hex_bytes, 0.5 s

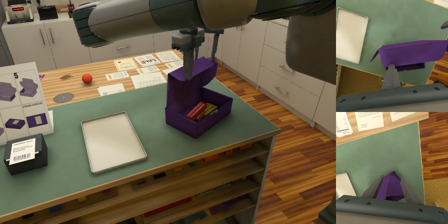R 151 457 1131, -11 99 -12, 99 11 3, 64. L 63 429 897, 0 100 0, 67 0 74, 0. Base. Camera 662, -2 55 84, 100 3 0

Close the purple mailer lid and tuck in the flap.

7FD8027FE80080080080388550862E7297B542DCBA800800800
